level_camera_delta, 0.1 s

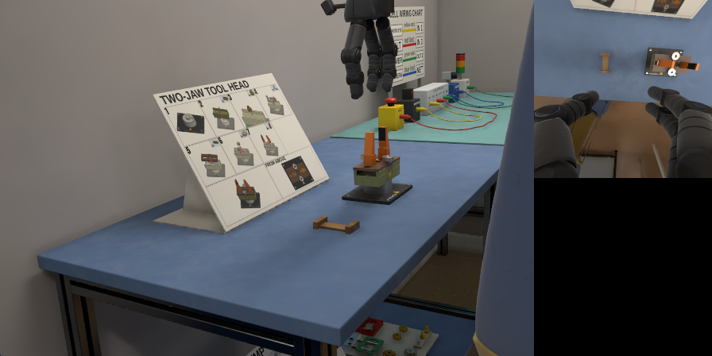R 180 110 1089, 0 100 0, 54 0 84, 80, tips 0 -52 177, 15 50 178, -15 50 178. Camera 1233, -2 25 97, 100 7 0

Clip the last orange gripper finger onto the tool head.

done
